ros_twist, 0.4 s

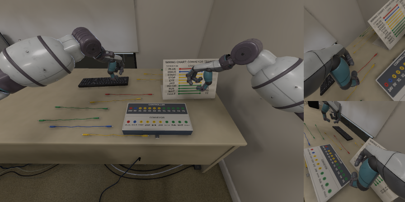R 705 -230 250, -12 17 -98, 84 55 0, 12, tips 24 35 133, 26 81 135, 8 54 93. L 805 200 255, -1 -1 -100, -96 29 1, 12, tips 24 -36 133, 26 -81 135, 8 -54 93. Base. Head 0 45. Camera 226 -1 625, 71 0 -71, 0 -100 0

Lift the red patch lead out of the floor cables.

right_twist: {linear: {x: -0.012, y: -0.002, z: -0.035}, angular: {x: 0.06, y: 0.05, z: 0.03}}
right_gripper: {position: 0.013}
right_thumb: {thumb_x: 0.000, thumb_y: 0.000, thumb_z: 0.000}
right_index: {index_x: 0.000, index_y: 0.000, index_z: 0.000}
right_middle: {middle_x: 0.000, middle_y: 0.000, middle_z: 0.000}
left_twist: {linear: {x: 0.114, y: 0.061, z: -0.180}, angular: {x: 0.01, y: 0.01, z: 0.38}}
left_gripper: {position: 0.011}
left_thumb: {thumb_x: 0.000, thumb_y: 0.000, thumb_z: 0.000}
left_index: {index_x: 0.000, index_y: 0.000, index_z: 0.000}
left_middle: {middle_x: 0.000, middle_y: 0.000, middle_z: 0.000}
cmd_vel: {linear: {x: 0.000, y: 0.000}, angular: {z: 0.000}}
head: {pan: 0.00, tilt: 0.00}
